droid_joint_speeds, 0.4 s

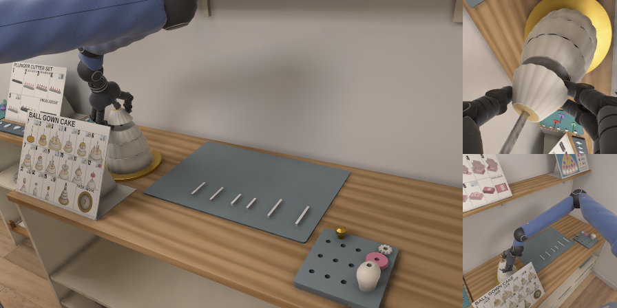R joints 92 31 -110 113 -47 -29 2, 785 10 211, 45 29 -84, -86 38 -33, 66, tips 0 -48 177, 15 38 178, -15 45 178. Torso joints 906. Base. Camera -150 -1113 788, 72 49 -49, 52 -85 -10

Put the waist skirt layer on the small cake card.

[0.00, 0.00, 0.01, 0.00, 0.00, 0.00, -0.01, 0.65, 0.000, -0.018, 0.004, 0.000, 0.005, 0.002, 0.000, 0.020, 0.004, -0.004, 0.000, 0.000, 0.000]
